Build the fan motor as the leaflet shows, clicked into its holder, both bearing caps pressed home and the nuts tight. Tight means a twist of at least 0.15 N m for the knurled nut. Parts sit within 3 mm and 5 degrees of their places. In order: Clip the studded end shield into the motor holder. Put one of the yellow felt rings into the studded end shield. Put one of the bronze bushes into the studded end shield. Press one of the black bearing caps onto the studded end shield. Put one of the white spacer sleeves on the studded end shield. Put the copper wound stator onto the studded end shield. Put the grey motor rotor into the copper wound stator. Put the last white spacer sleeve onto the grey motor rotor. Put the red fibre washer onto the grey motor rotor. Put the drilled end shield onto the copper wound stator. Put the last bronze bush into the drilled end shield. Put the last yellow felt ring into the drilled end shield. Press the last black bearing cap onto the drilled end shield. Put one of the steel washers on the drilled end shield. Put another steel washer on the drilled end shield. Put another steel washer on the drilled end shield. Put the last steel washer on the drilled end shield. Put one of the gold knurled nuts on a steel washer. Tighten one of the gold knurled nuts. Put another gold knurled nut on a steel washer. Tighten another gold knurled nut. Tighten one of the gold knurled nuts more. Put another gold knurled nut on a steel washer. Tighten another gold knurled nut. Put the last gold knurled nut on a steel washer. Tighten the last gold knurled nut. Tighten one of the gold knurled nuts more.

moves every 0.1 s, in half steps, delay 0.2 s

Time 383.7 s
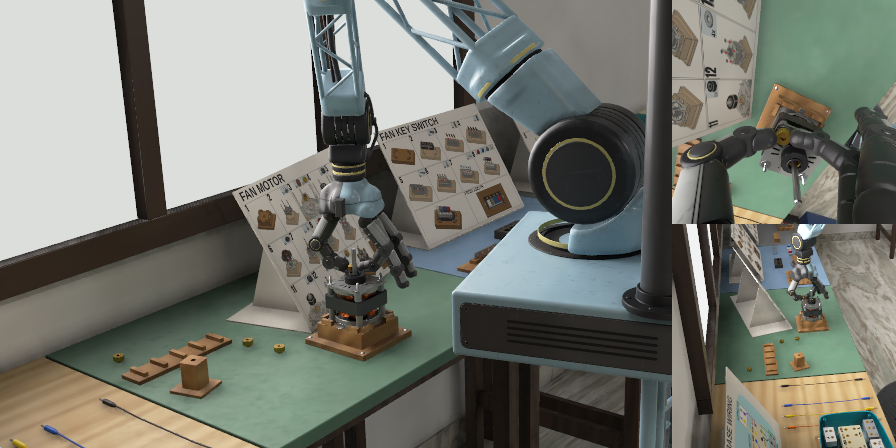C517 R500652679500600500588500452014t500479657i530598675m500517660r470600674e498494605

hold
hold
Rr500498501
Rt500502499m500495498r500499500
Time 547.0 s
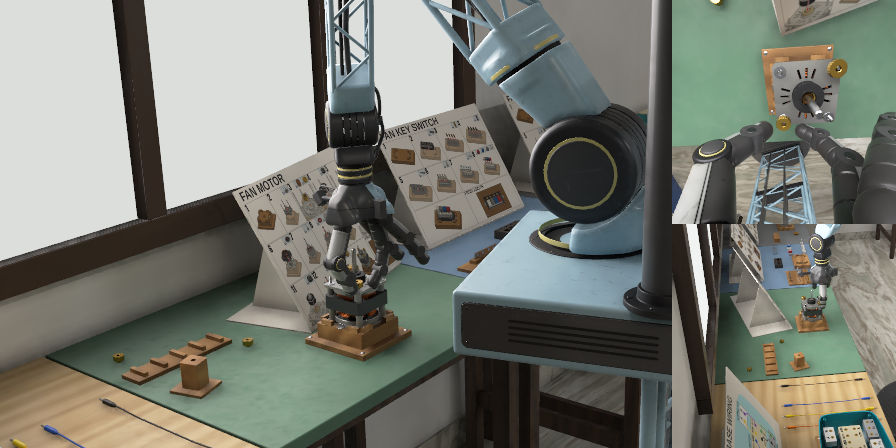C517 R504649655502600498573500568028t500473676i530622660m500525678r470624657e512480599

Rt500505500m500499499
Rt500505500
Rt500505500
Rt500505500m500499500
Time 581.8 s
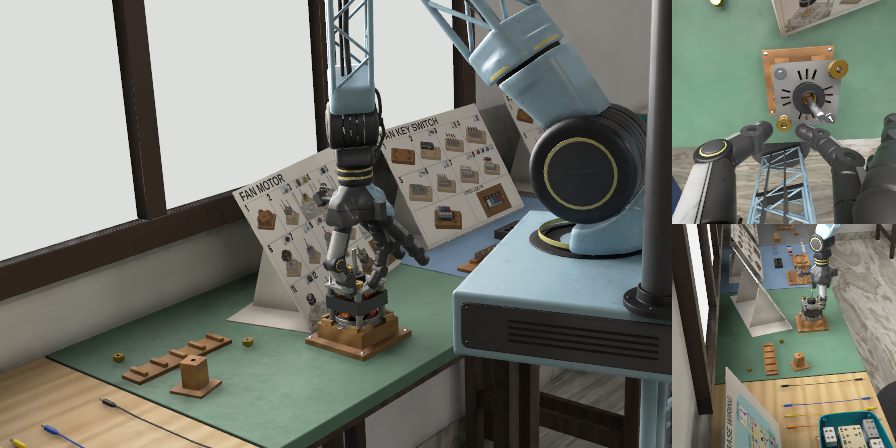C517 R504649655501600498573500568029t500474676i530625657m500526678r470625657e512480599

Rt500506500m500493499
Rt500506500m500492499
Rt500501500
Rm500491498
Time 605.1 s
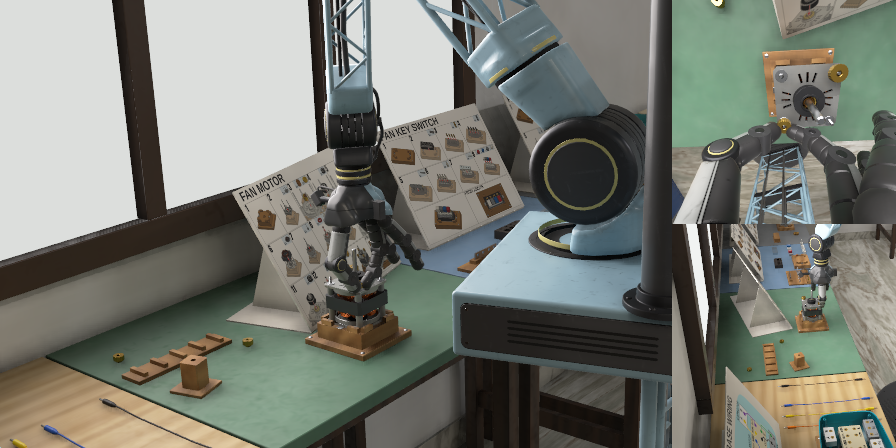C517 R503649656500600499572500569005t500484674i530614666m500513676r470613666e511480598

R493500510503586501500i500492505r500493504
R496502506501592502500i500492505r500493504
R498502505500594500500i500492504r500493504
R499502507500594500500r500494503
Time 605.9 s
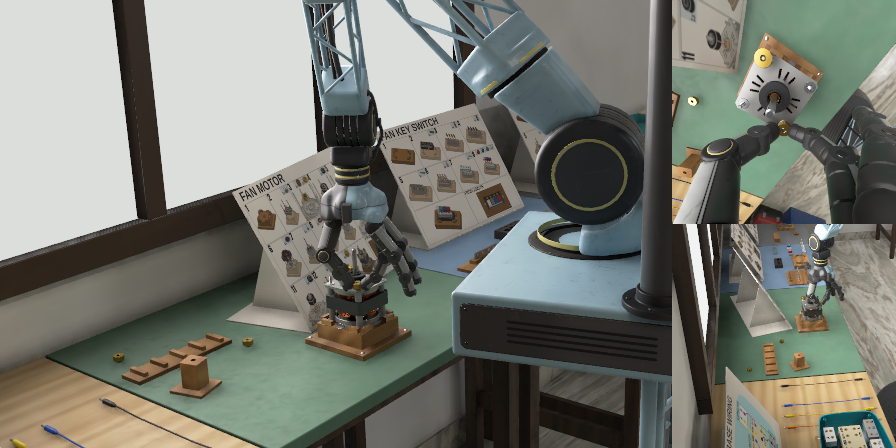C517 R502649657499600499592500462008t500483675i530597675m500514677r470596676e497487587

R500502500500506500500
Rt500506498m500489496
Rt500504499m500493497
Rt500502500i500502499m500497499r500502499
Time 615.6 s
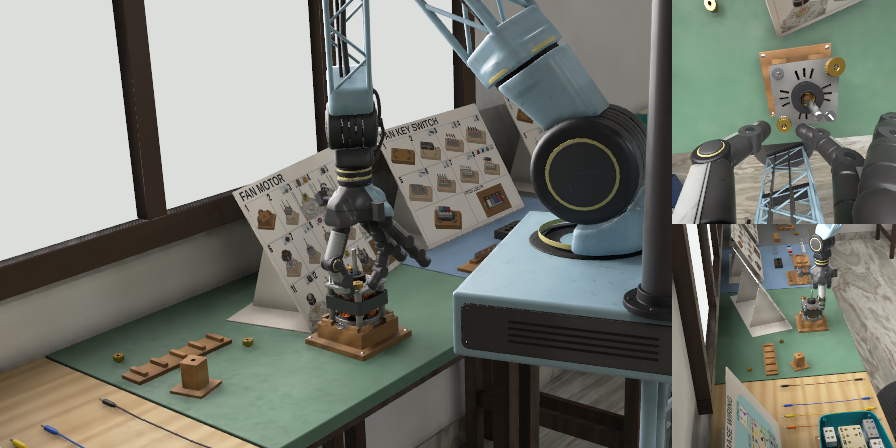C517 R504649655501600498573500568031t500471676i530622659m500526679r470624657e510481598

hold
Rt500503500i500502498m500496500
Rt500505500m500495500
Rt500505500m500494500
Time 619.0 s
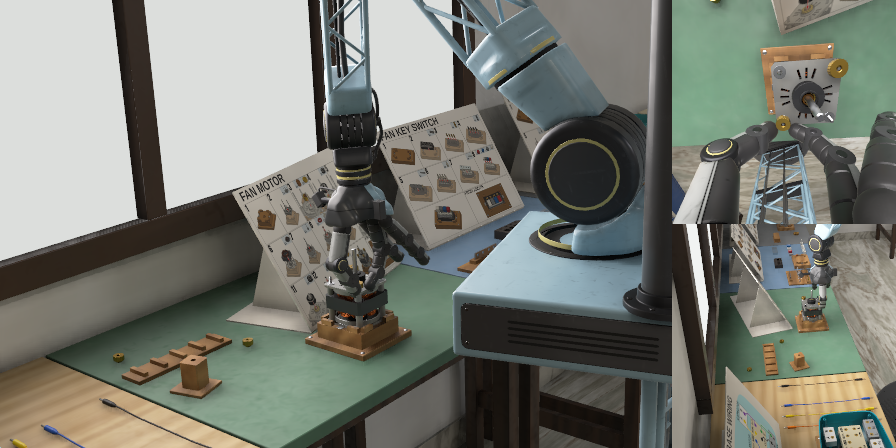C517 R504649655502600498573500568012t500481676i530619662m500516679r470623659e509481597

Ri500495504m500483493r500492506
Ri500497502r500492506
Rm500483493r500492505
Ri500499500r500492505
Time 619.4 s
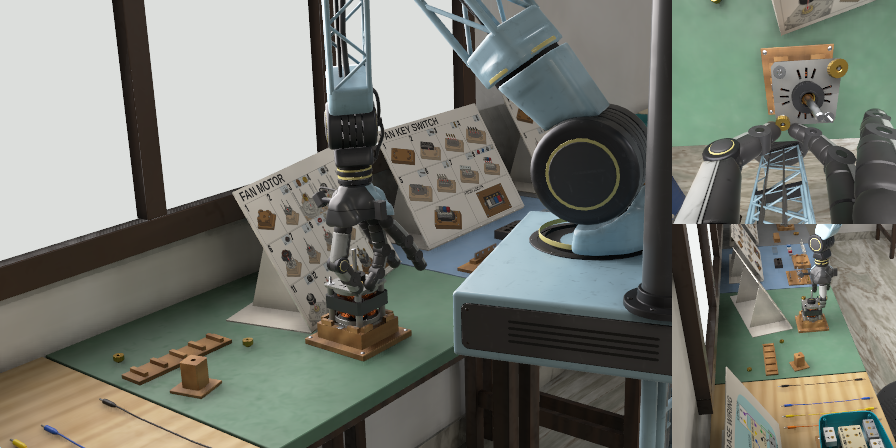C517 R504649655502600498573500568009t500484675i530609669m500516679r470613666e510481597

Rt500506498i500497502r500492505
R489500514503510503500i500495503r500492505
R488502512503546503500i500494503r500492504
R488502512503578501500i500497502
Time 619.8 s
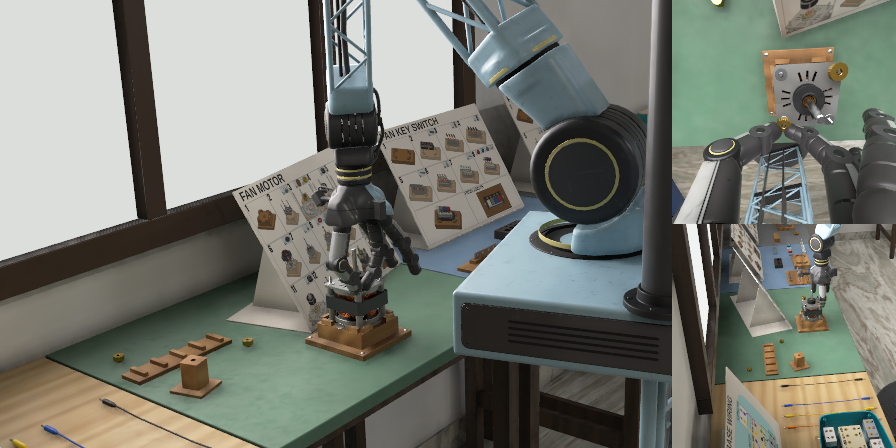C517 R503649656501600499574500567002t500485675i530606671m500510676r470603673e510481597

R489502514503592501500i500497502r500496502
R491502515503594501500i500497502r500496501
R494502516503594501500i500499500r500497501
R497502517503594501500
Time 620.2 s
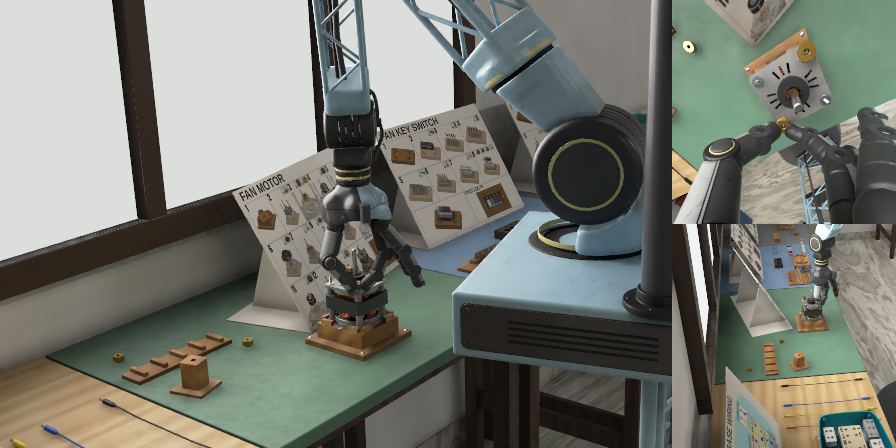C517 R502649655500600499599500512003t500484675i530602674m500511676r470596676e503484592

R499500516503594501500i500500499
R502500519502582499500i500497501
R506504524502550499500i500496502
R509504520i500495502
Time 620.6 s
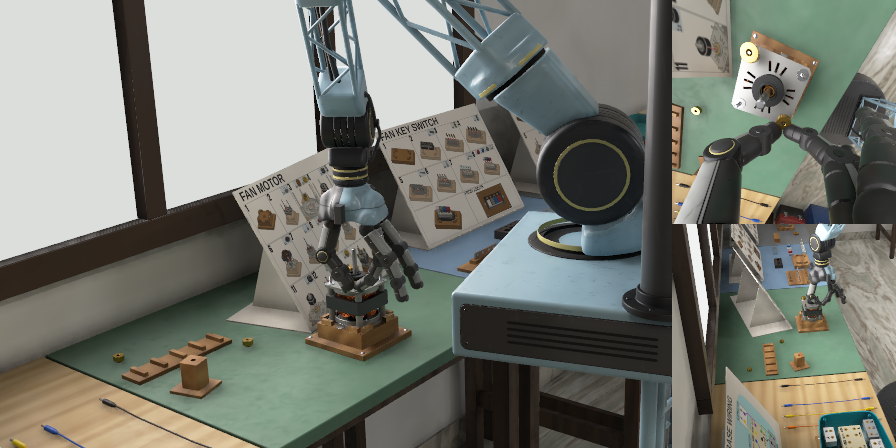C517 R501649655499600499587500451000t500486674i530600674m500509676r470595676e496488585

hold
R509504516i500497501
Rt500504499i500499500m500492497
Rt500501500i500501500m500498500
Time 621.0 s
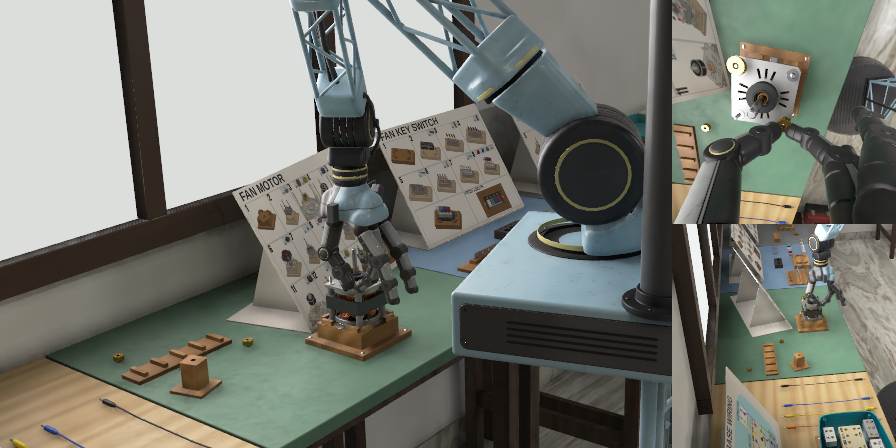C517 R501649655499600499583500445003t500485674i530595676m500511677r470595676e495489585

Rt500499500m500500499
Rm500499499
Rt500499500m500498499
Rm500497499
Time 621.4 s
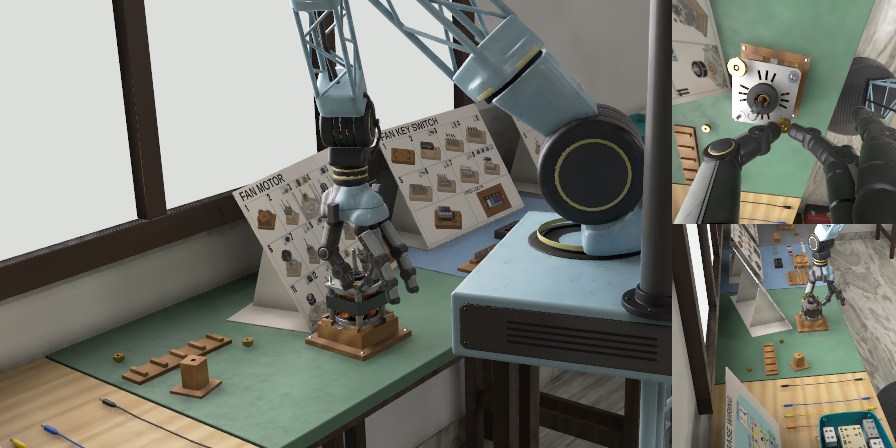C517 R502649656499600500583500444011t500483675i530596676m500517678r470595676e495489585

Rt500498500m500499498
Rt500492500i500512493m500505498r500512494
R504502505t500488501i500517490m500507499r500517491
R501502502t500488501i500516490m500508500r500517490
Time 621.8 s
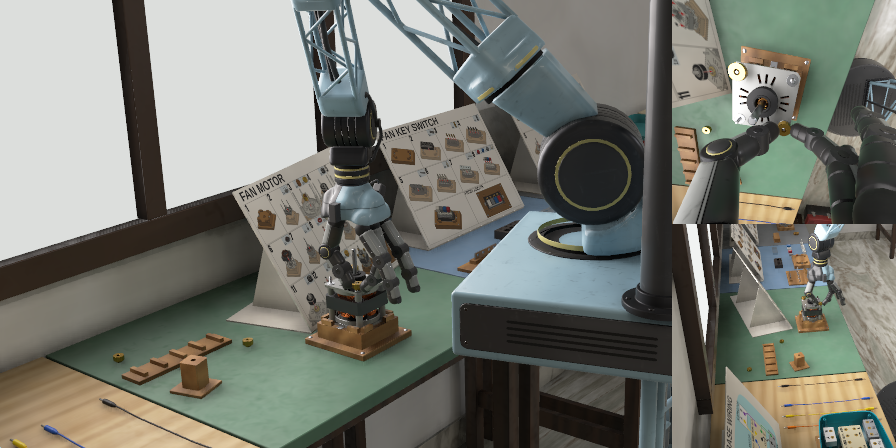C517 R502649657499600500583500444016t500480674i530599675m500519677r470597675e495489586

Rt500489502i500515490m500504501r500516489
Rt500491502i500512491r500513490
R500502500500490500500i500509493r500510492
R500504500500456500500
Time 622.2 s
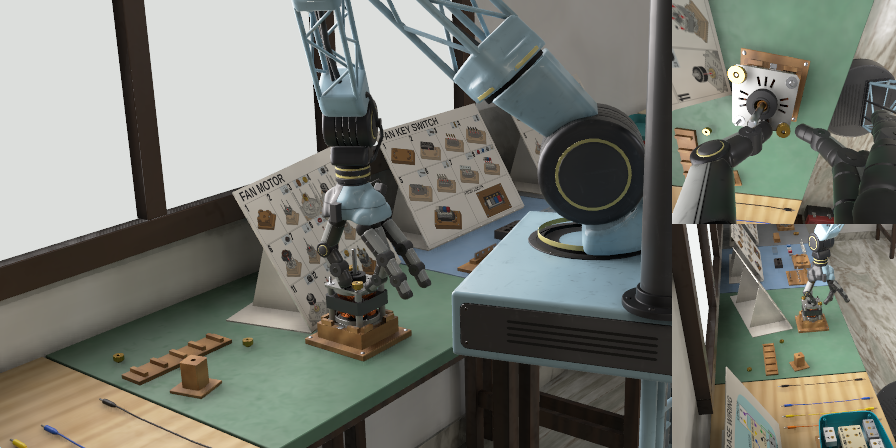C517 R502649657500600500583500444031t500471675i530619662m500526678r470619662e495489585

R500504500500426500500i500503498
R500504500499414498500t500497501
R500504500499410498500t500498501
R500504500499410498500t500502500i500501499
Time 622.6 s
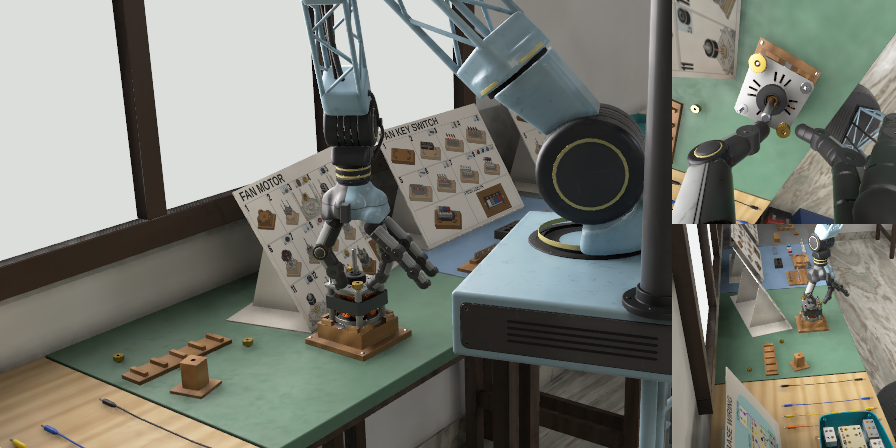C517 R502649657499600500599501488035t500467676i530624658m500525678r470624657e501485590

R501498502500410500500t500505500e532484527
R500498500498410501500t500506499
R495498504501422502500
R494498511501456502500t500502500m500498500
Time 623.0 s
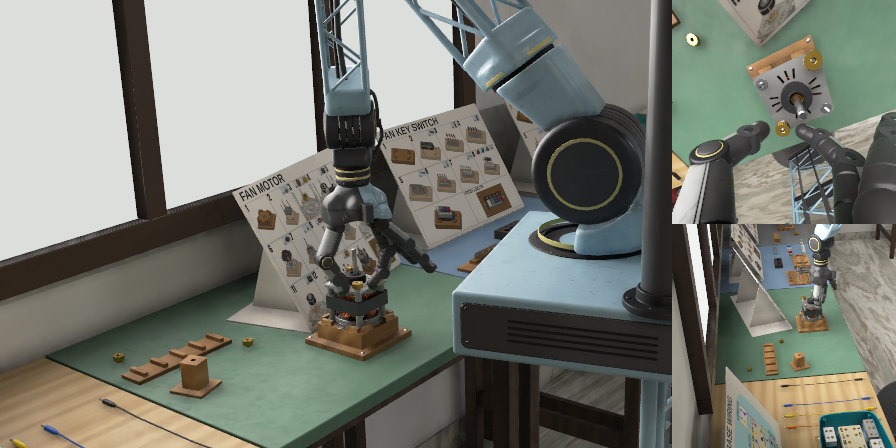C517 R503649656501600499585500553033t500470676i530623659m500527678r470624657e508482596

Rt500501500
R487500515503496503500
Rm500499500
R487500515503498503500
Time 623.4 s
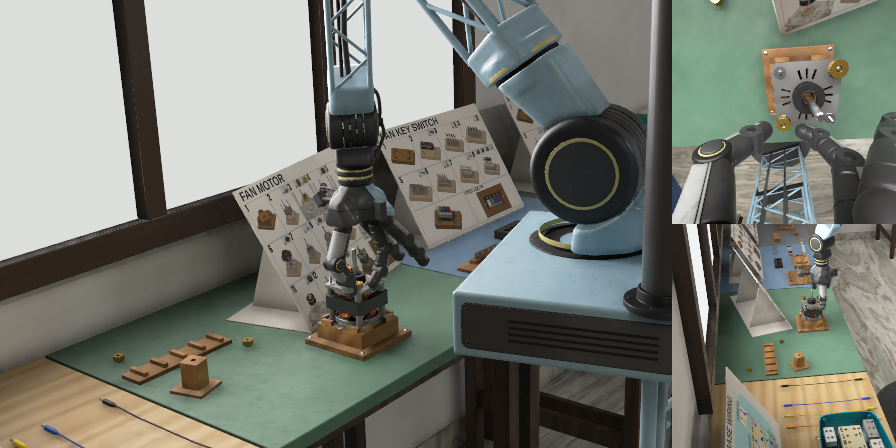C517 R504649655501600498573500568030t500472676i530623659m500526678r470624657e510481598

hold
hold
R489498514
R492498510
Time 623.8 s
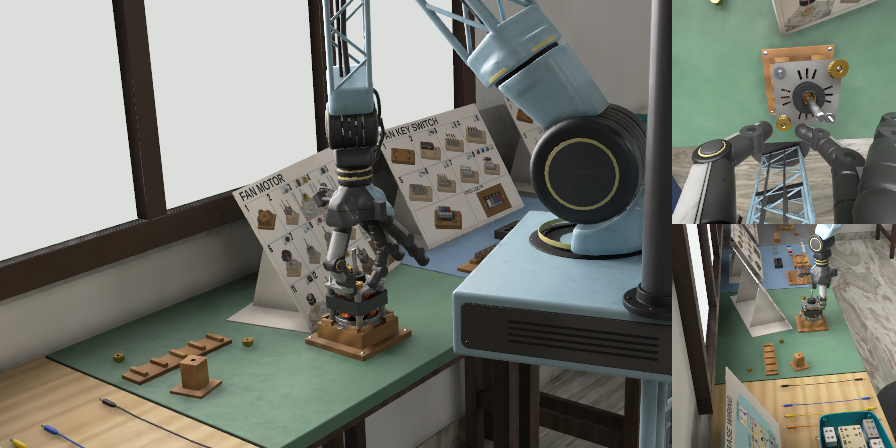C517 R504649655501600498573500568030t500472676i530623659m500525678r470624657e510481598

R493500508m500498500
R495500504
R497500503
R498500501
R496496502
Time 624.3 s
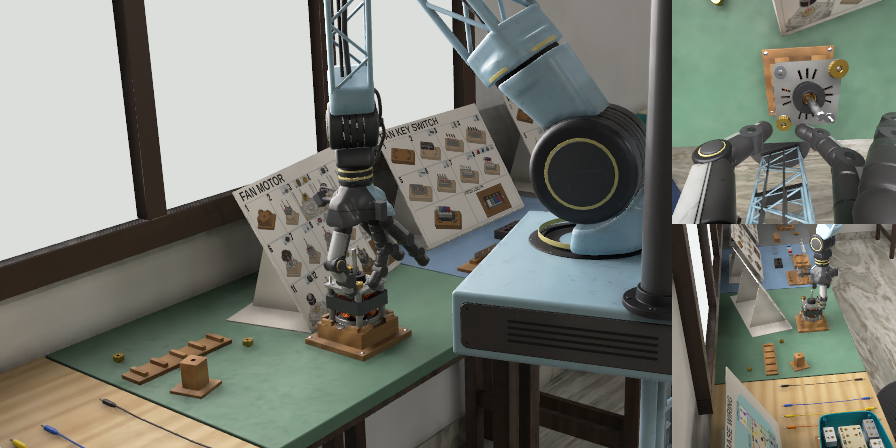C517 R504649655501600499573500569030t500472676i530623659m500525678r470624657e511480598

R496494502
R497494503
R495494504
R494494507501506502500
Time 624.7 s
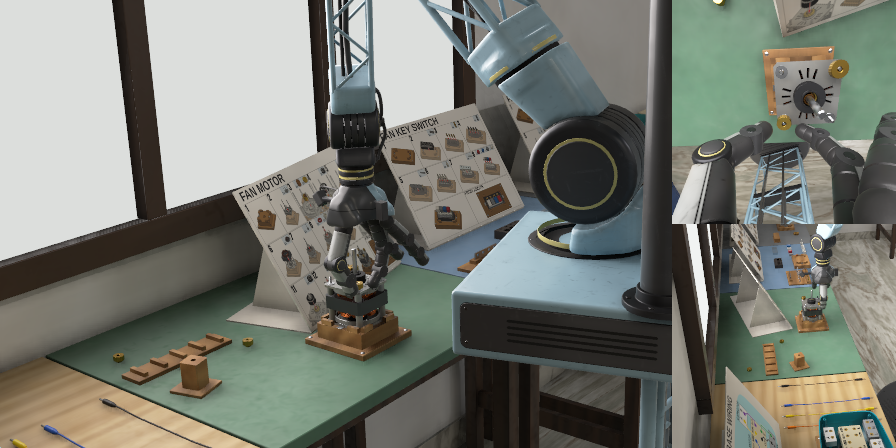C517 R504649655500600499572500569030t500472676i530623659m500526679r470624657e512480597

R493496508501510502500
R492496510503512501500m500497498
R490496511503514501500
R490498511501516502500m500498499
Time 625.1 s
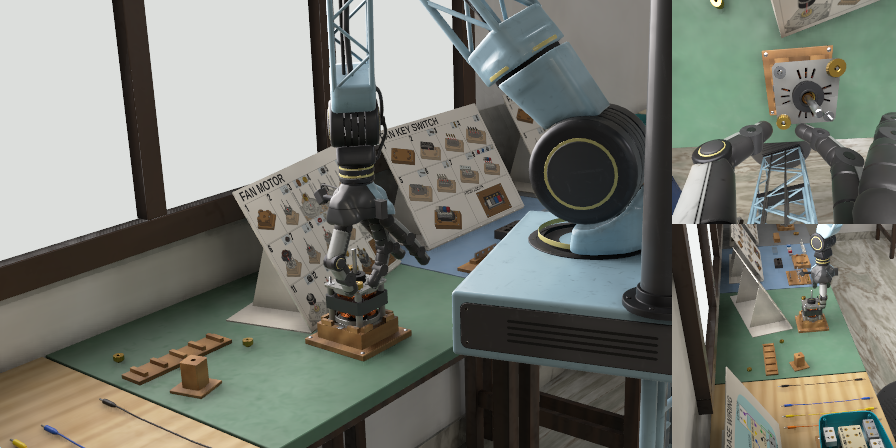C517 R504648655500600499575501566030t500472676i530623659m500526679r470624657e511480597

R495500504500516500500m500501500
R499500503500510500500m500502501
R500500500500504500500
hold
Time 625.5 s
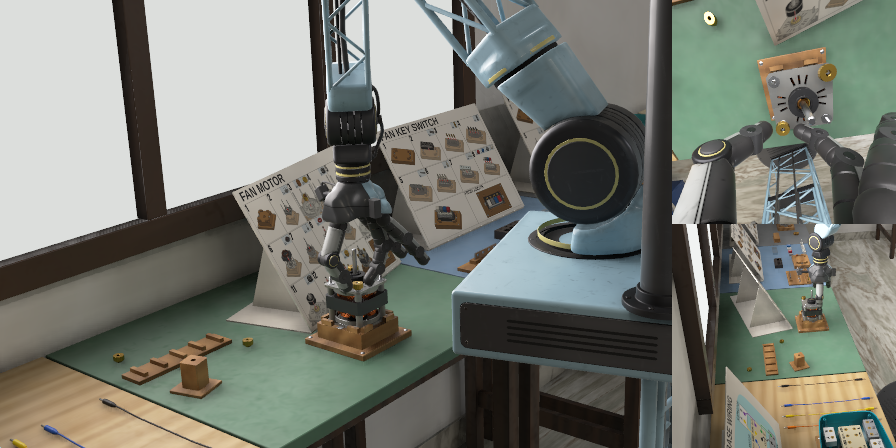C517 R502648657500600499582500558028t500472676i530623659m500523677r470624657e510481596

R500500500
hold
hold
hold
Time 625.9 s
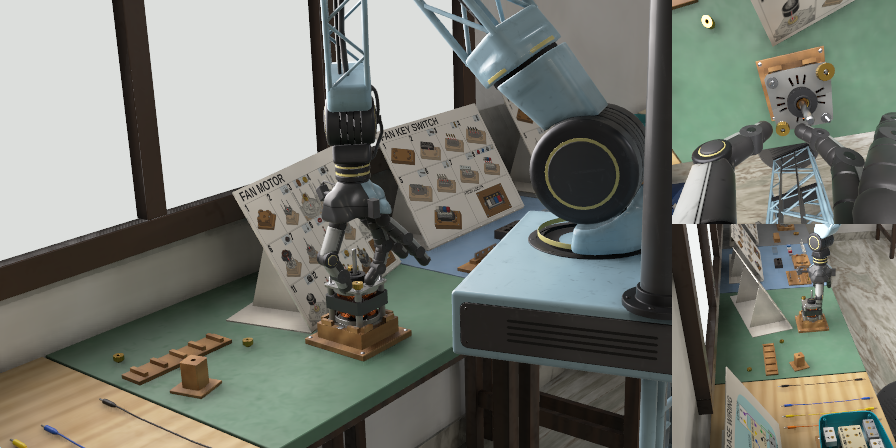C517 R502648657500600499582501557029t500472676i530623659m500525678r470624657e509481596

R500502500
R500504500
hold
hold
hold
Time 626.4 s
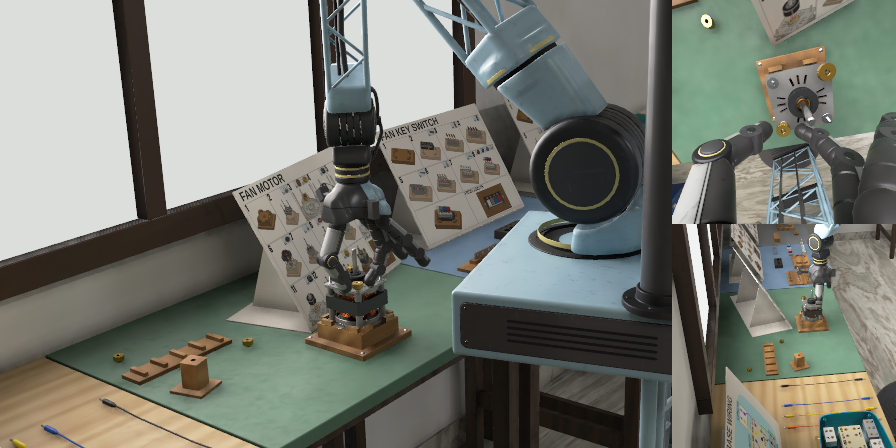C517 R502648657500600499582500557029t500472676i530623659m500525678r470624657e509481597

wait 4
Rt500503500m500497500
Rt500505500m500495500
hold
Rt500505500m500495500
Rt500505500m500495500
Rt500500501m500495500
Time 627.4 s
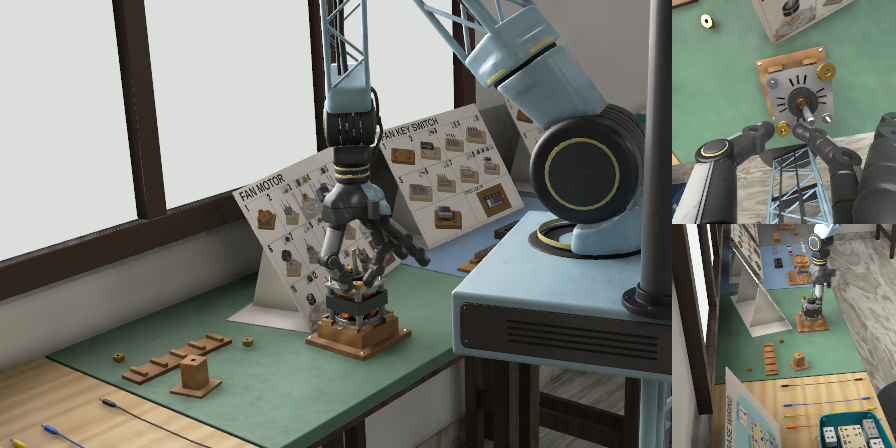C517 R502648657500600499582500557021t500477676i530623659m500521678r470624657e509481597

Rt500501500m500499500
Rt500505498i500500499m500494497r500498502
Rt500509496i500496503m500489495r500493506
Rt500510496i500493506m500486494
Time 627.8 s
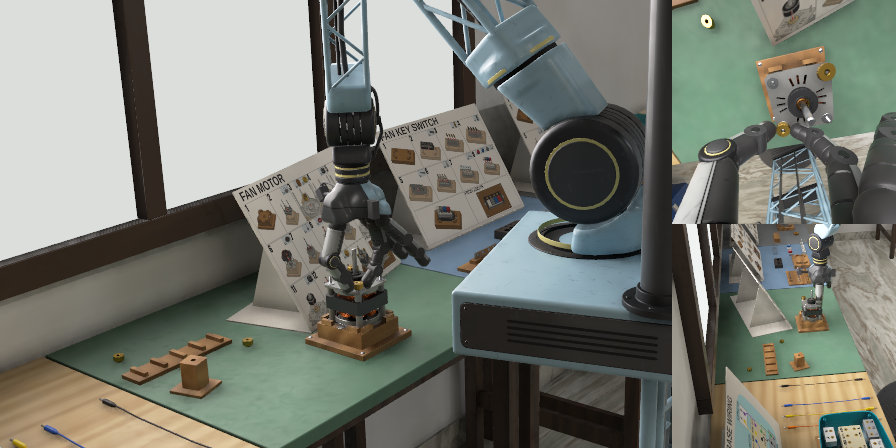C517 R502648657500600499582500557017t500478676i530622659m500518678r470624658e509481597

R500500500500518500500i500493505r500492506
R500500500500548500500i500495504r500492506
R498498501500568500500i500495503r500492506
R498498501500576500500t500509497i500494504r500492505
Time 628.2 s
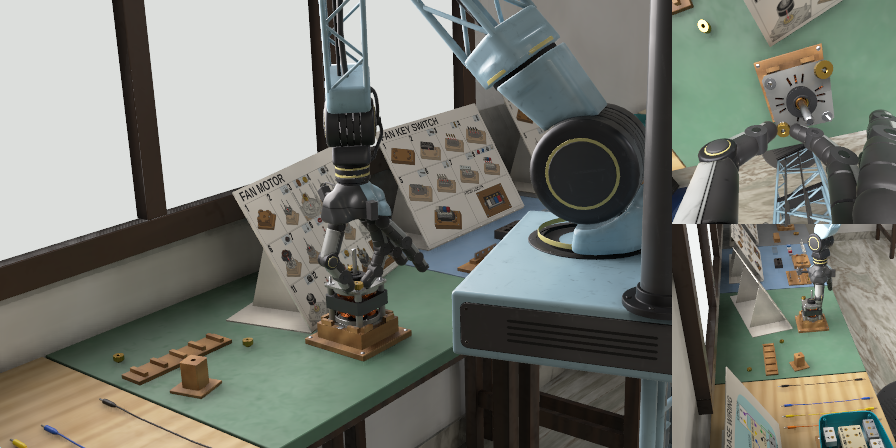C517 R502649657500600499591501542015t500479675i530612667m500517677r470614665e507482595

R500500500502576499500i500495503r500492505
R500500500502576499500i500494503r500492505
R500500500500576500500i500495503r500492505
R500500500500576500500i500495503
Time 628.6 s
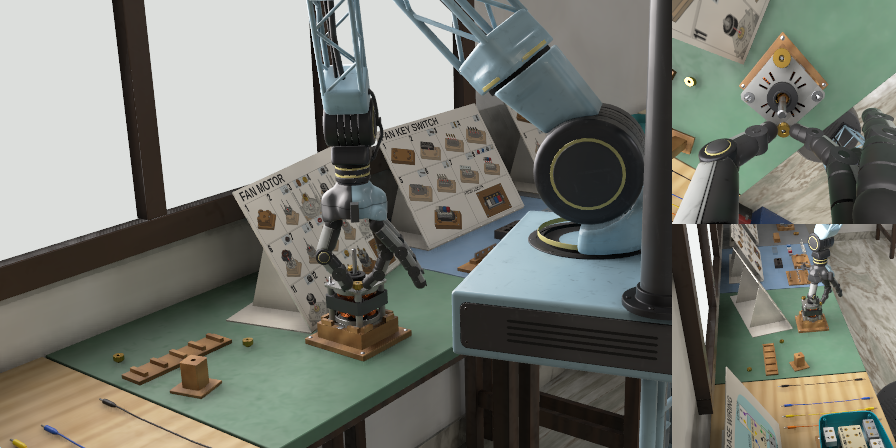C517 R502648657500600500599500486014t500480675i530605671m500517677r470605672e501485590

R498500501500558500500i500495502
R500500500500528500500
hold
Ri500496502m500486495
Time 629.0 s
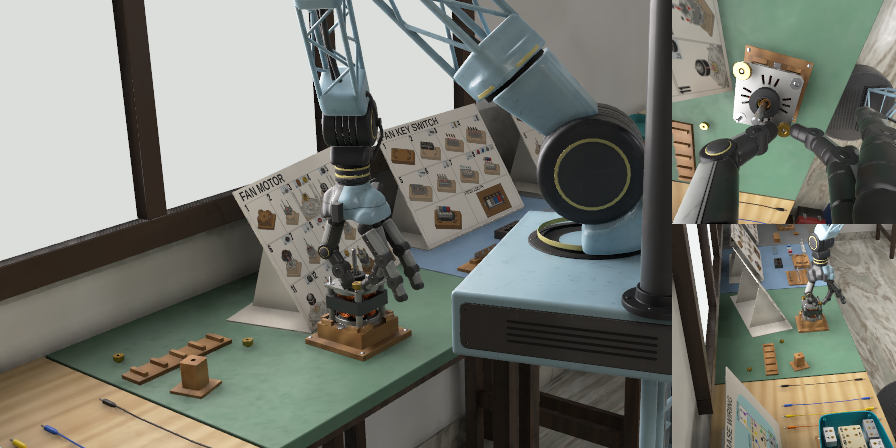C517 R502649657499600500585501447014t500480675i530599675m500517677r470599675e496488586

hold
Rt500504499i500499501m500493498
Rt500499500i500502499m500499500
Rm500501500
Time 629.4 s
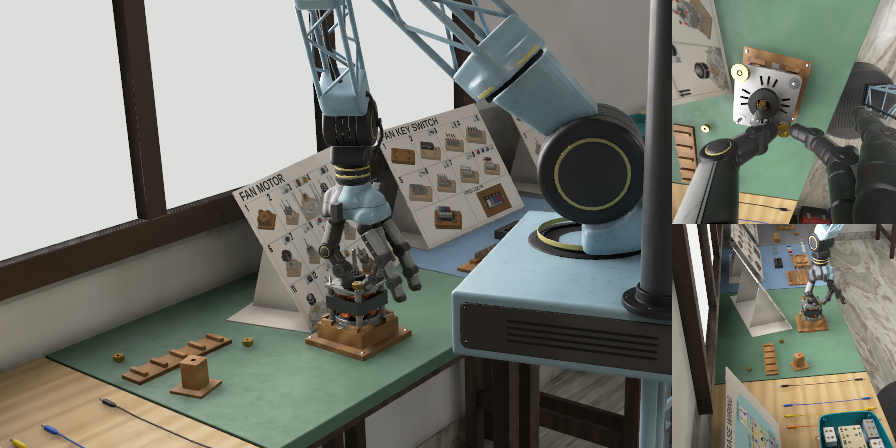C517 R502648657499600500585501448016t500479676i530597676m500518678r470599675e496488586

Rt500499500i500502499
Rt500499500
R500500500t500499500m500501500
Rt500495500i500502499m500505500r500502499
Rt500494500i500514492m500506500r500513492
Ri500516490m500504500r500515491
Rt500498500i500516489r500514490
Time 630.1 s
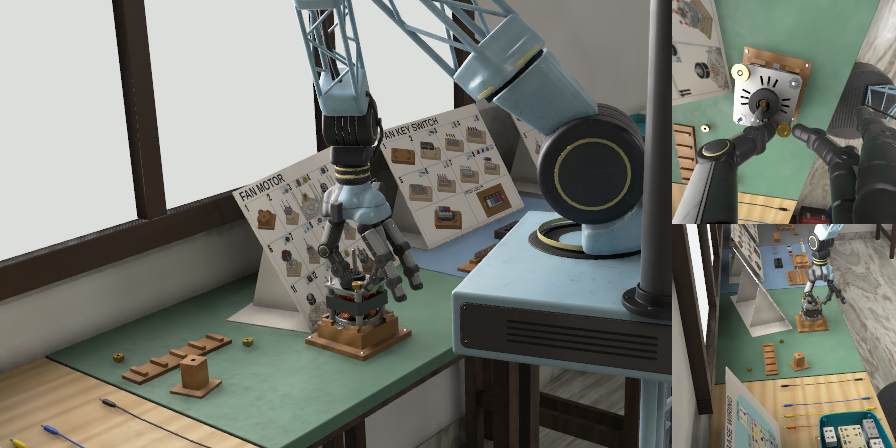C517 R502648657499600500585501448025t500475676i530603673m500523678r470603673e496488586

R500500500500482500500i500513490r500511492e500500500
R500500500500452500500i500510492e511492510
R500500500500432500500e525484522
R500500500500424500500i500503497r500505496e532480527
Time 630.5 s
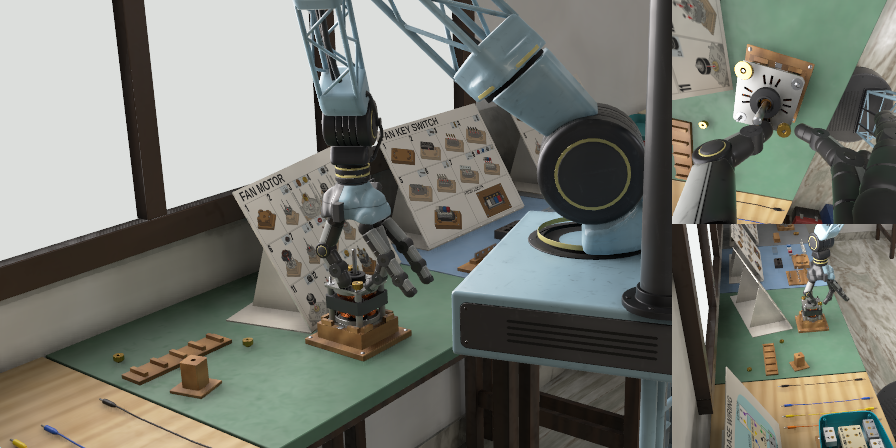C517 R502648657499600500593500463028t500473676i530621660m500525678r470617663e497488587

R500500500500424500500r500505496
R500500500500424500500i500501499r500505496
R500500500500424500500
R500498500500424500500
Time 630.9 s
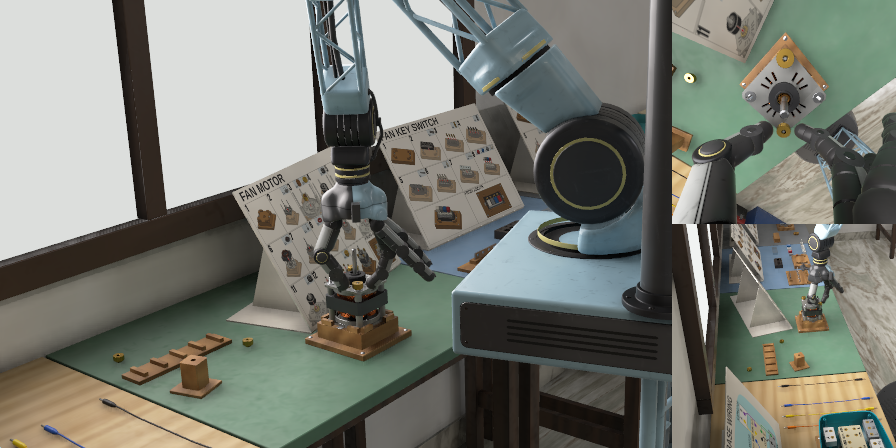C517 R502649657500600500598500519029t500473676i530624657m500525678r470623659e504483592

R497498503500442500500
R495498509501472502500
hold
R500500500500500500500
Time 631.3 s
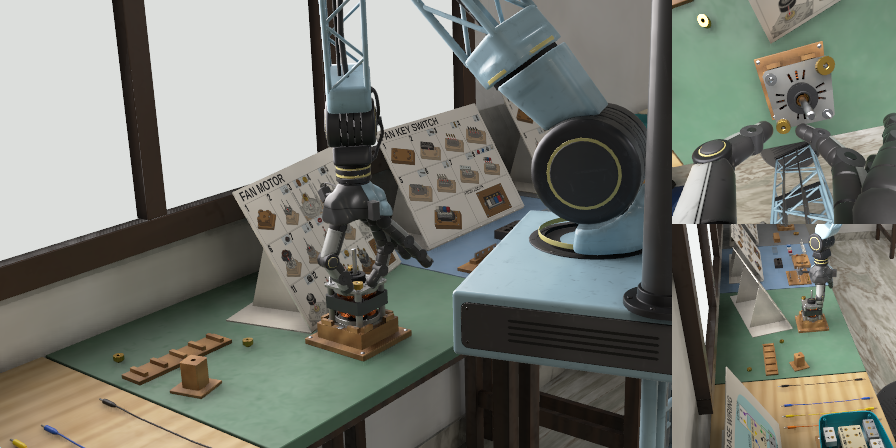C517 R502648657500600500582500557029t500473676i530624657m500525678r470625657e509481596

hold
hold
hold
hold
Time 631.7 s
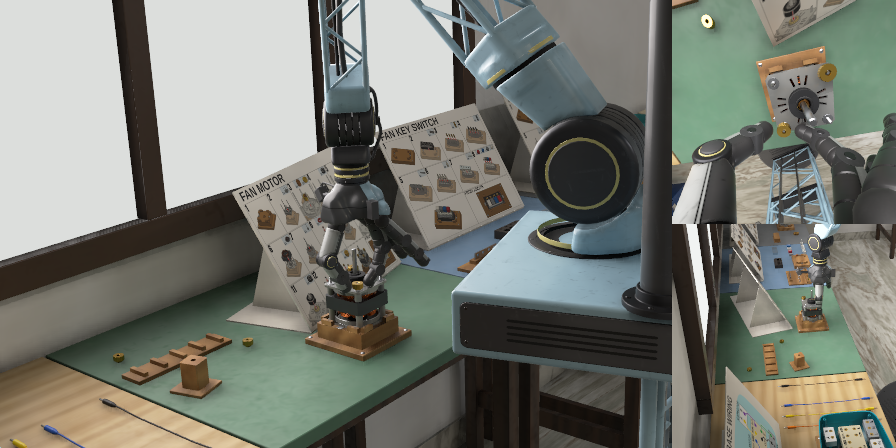C517 R502648657500600500582500557028t500473676i530624657m500525678r470625657e509481596

hold
hold
hold
hold
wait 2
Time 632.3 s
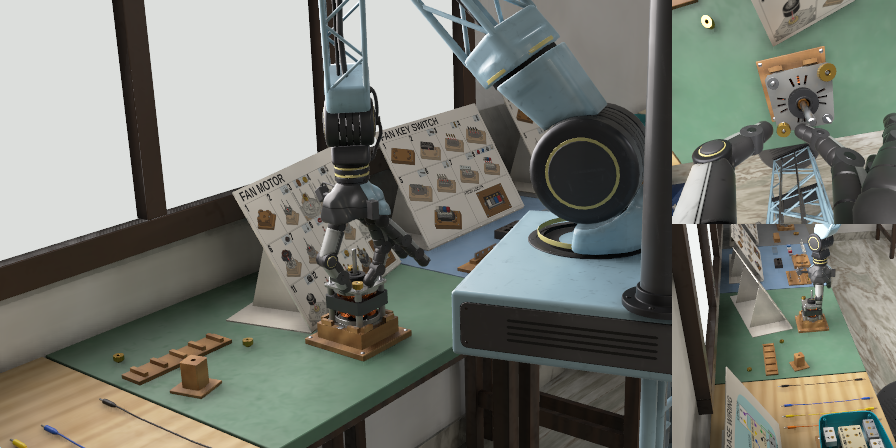C517 R502648657500600500582500557028t500473676i530624657m500525678r470625657e509481596

hold
R500500500500520500500
R500500500500538500500
R500500500500542500500
R500500500500538500500
R500502500500528500500
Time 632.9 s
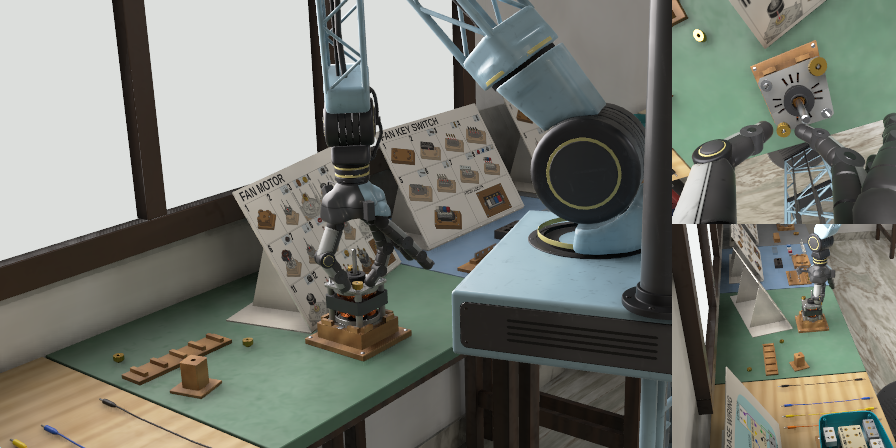C517 R502648657500600500593500538029t500473676i530624657m500525678r470625657e506482594

R500504500500516500500
R500504500500508500500
R500504500
Rm500501501
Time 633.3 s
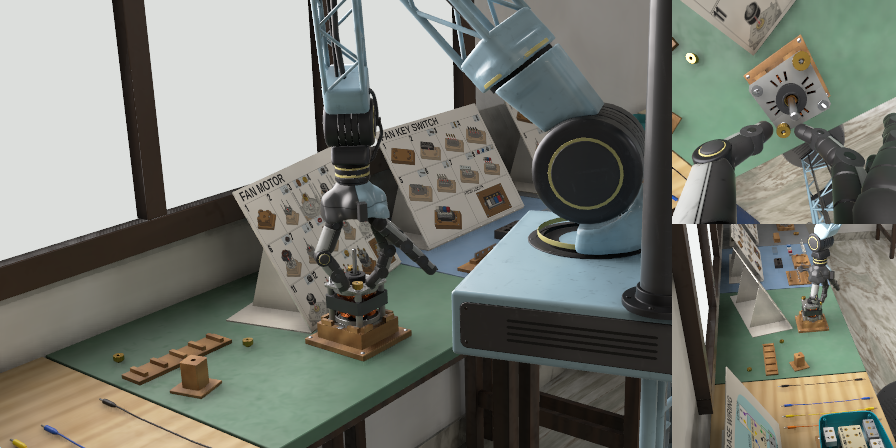C517 R502649657500600500597500523028t500473676i530624657m500524677r470625657e504483593

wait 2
Rt500503500m500498501
Rt500504501m500496501
Rt500504500
Rt500505500m500495500
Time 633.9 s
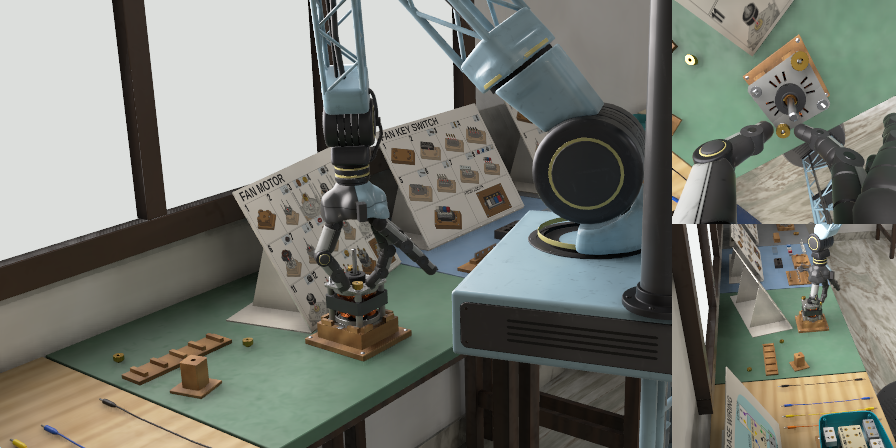C517 R502649658500600500597500523025t500475676i530624657m500523678r470625657e504483593

Rt500505500m500495500
Rt500500499m500495500
Rt500499500m500496500
Rm500495500
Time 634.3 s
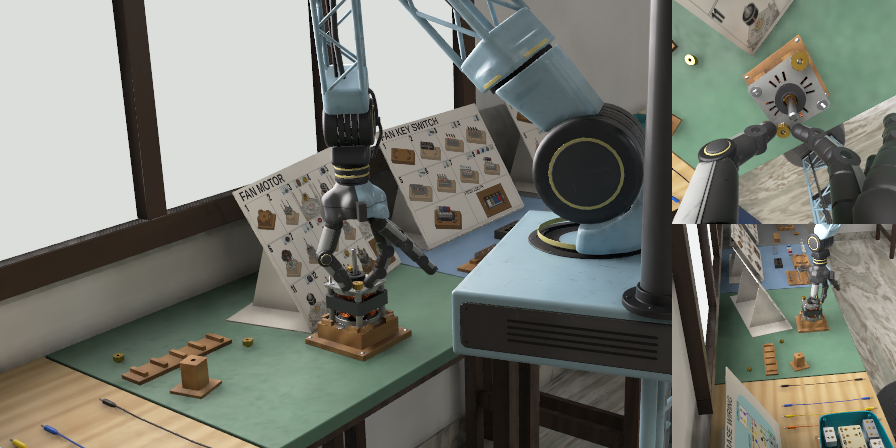C517 R502649657500600500597500523018t500478676i530624657m500519678r470625657e504483593

hold
Rm500501500
Rt500509497i500497503m500488495r500497503
Rt500518493i500495505m500475489r500493506
Rt500523490i500493506m500467483r500493506
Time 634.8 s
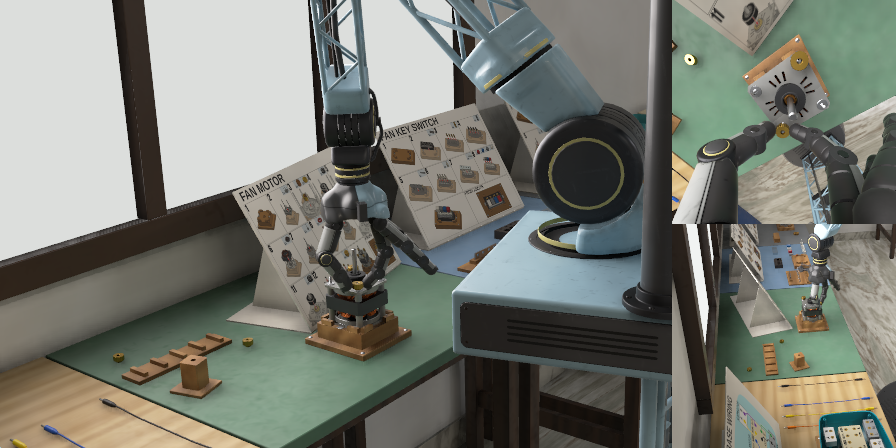C517 R502649658500600500597500523015t500478676i530624657m500516677r470624657e504483593

Ri500492506r500492506
R499502498i500492506m500468483r500492506
Ri500492506r500492506
Ri500492505r500492505
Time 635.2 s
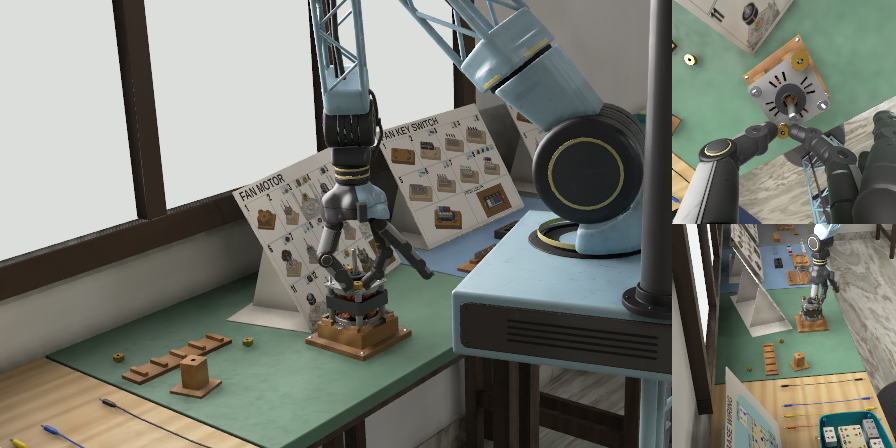C517 R502649658500600500597500523012t500480675i530615665m500515676r470614665e504483593

Ri500492505m500468484r500492505
Ri500492505r500494504
Ri500492505r500493504
Ri500493504r500496502
